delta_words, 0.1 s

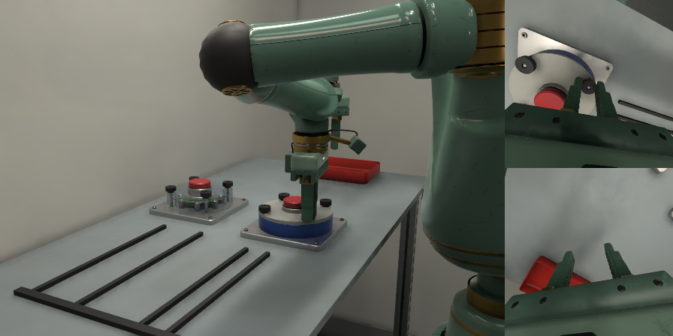R 174 247 1257, 0 100 0, -92 0 -38, 50. L 107 314 939, 0 100 0, -33 0 -95, 23. Base. Camera 1195, 0 24 97, 100 0 0

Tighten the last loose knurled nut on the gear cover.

R right 0 tipaway 0 L left 1 away 1 cw 27 close 23 B500500500
